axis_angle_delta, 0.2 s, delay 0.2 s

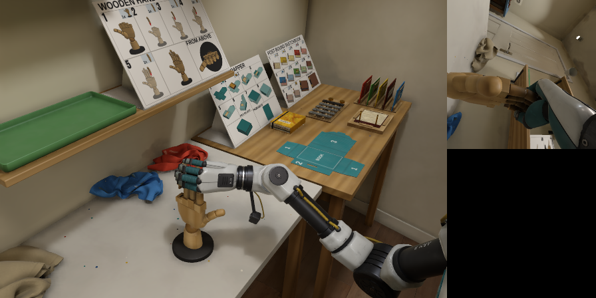R 660 -209 221, 99 1 -15, 4 95 32, 11, tips 15 35 124, 21 61 125, 4 61 125, -13 57 122, -27 58 110. Base. Camera 112 369 761, 51 -70 -50, -81 -59 0

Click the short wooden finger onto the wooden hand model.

position: -0.2 0.5 -1.4; rotation: -0.86 -0.08 0.51 7.6; gripper: 0.0; thumb: 0.1 0.9 -0.3; index: 0.0 -0.7 -0.2; middle: 0.0 -0.1 -0.1; ring: 0.1 0.0 0.0; little: 0.0 0.0 0.0
base: 0.0 0.0 0.0
